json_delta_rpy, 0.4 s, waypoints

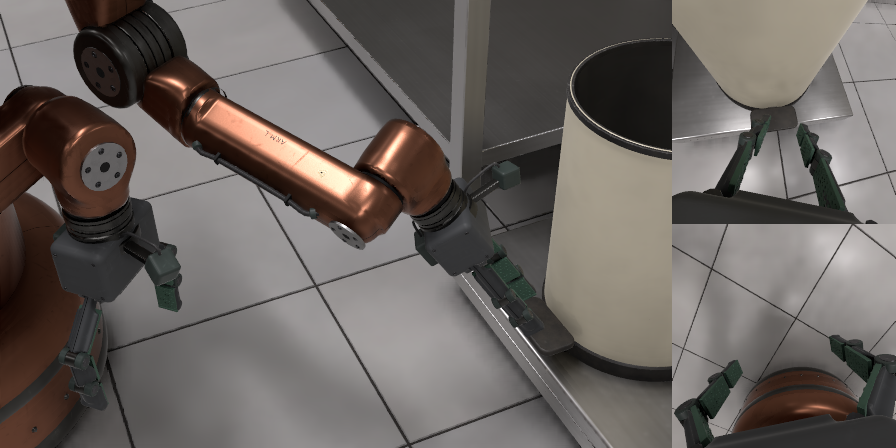R 430 -43 266, 0 0 -100, 0 -100 0, 138. L 779 262 178, 52 22 -83, 39 -92 0, 49. Camera 940 -608 1026, -33 70 -63, 92 39 -5

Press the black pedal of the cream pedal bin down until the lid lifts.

{"right": {"position": {"x": -0.2, "y": 0.0, "z": -0.3}}, "left": {"position": {"x": -58.3, "y": -20.7, "z": 69.3}, "rotation": {"roll": -0.1, "pitch": -0.1, "yaw": -0.1}, "grip": 0.77}}
